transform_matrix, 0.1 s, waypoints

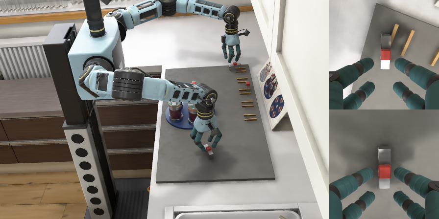R 461 -297 53, -1 -1 -100, -93 -37 1, 26, tips 19 -21 131, 19 21 131, -19 21 131, -19 -21 131. L 601 290 82, 0 0 -100, 33 -95 0, 26, tips 18 21 132, 19 -21 131, -19 -21 131, -19 21 131. Base. Camera 456 -1433 1064, -10 80 -59, 99 5 -9
right matrix: 0.374 -0.928 -0.006 0.461 -0.928 -0.373 -0.009 -0.297 0.006 0.009 -1.000 0.053; gripper: 0.026; thumb: 0.019 -0.021 0.131; index: 0.019 0.021 0.131; middle: -0.019 0.021 0.131; ring: -0.019 -0.021 0.131
left matrix: 0.945 0.326 -0.001 0.601 0.326 -0.945 -0.004 0.290 -0.002 0.004 -1.000 0.082; gripper: 0.026; thumb: 0.018 0.021 0.132; index: 0.019 -0.021 0.131; middle: -0.019 -0.021 0.131; ring: -0.019 0.021 0.131
base: 0.000 0.000 0.000

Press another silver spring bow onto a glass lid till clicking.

right matrix: 0.388 -0.922 0.000 0.461 -0.922 -0.388 -0.009 -0.297 0.008 0.004 -1.000 0.050; gripper: 0.025
left matrix: 0.945 0.327 -0.001 0.600 0.327 -0.945 -0.004 0.290 -0.002 0.004 -1.000 0.082; gripper: 0.027; thumb: 0.018 0.022 0.131; index: 0.019 -0.023 0.131; middle: -0.019 -0.020 0.131
